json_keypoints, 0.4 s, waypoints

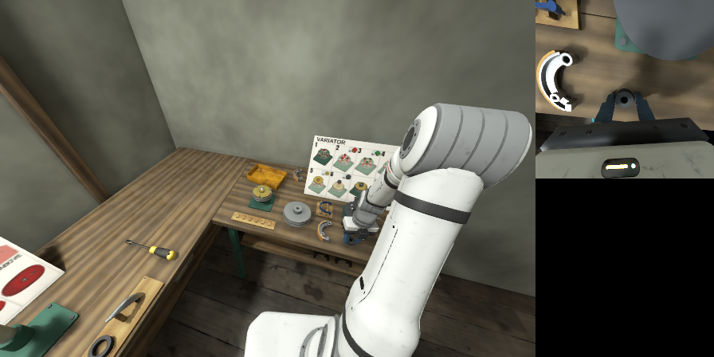R 428 -154 16, 0 0 -100, -1 -100 0, 36. Base. Camera 9 156 662, 77 5 -63, 7 -100 0
{"arm": {"points": [427.6, -153.9, 136.1, 428.3, -125.9, 16.1, 427.9, -182.0, 16.1]}, "base": [0.0, 0.0, 0.000]}

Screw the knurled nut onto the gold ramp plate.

{"arm": {"points": [428.6, -154.0, 140.9, 428.4, -143.8, 20.9, 428.5, -164.0, 20.9]}, "base": [0.5, 0.0, -0.001]}
